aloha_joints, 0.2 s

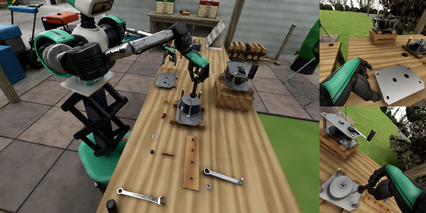R joints 111 26 -89 84 -108 74 -129, 609 -30 1108, 3 0 -100, 99 16 3, 7, tips 15 35 124, 24 57 125, 6 58 124, -10 43 56, -22 41 51. L joints 108 125 -112 110 126 -48 -10, 342 458 937, 11 -63 -77, -98 -17 0, 51, tips 15 -1 124, 15 -92 126, 6 -44 75, -10 -40 66, -21 -39 59. Torso joints 254. Base. Camera 662 -687 1447, -24 74 -62, 93 35 5
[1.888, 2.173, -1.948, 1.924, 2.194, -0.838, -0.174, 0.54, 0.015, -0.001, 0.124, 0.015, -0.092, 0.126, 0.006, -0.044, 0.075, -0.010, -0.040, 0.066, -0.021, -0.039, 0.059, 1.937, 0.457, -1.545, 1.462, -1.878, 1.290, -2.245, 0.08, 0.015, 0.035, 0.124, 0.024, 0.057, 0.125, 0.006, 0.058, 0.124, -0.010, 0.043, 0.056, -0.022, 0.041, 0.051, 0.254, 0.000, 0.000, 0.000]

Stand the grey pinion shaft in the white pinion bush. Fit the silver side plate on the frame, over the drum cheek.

[1.888, 2.174, -1.948, 1.924, 2.194, -0.838, -0.174, 0.53, 0.016, -0.001, 0.124, 0.015, -0.091, 0.125, 0.006, -0.044, 0.074, -0.010, -0.040, 0.066, -0.021, -0.039, 0.059, 1.931, 0.456, -1.548, 1.459, -1.880, 1.284, -2.250, 0.00, 0.018, 0.048, 0.120, 0.022, 0.048, 0.121, 0.007, 0.055, 0.123, -0.010, 0.043, 0.056, -0.021, 0.041, 0.051, 0.254, 0.000, 0.000, 0.000]
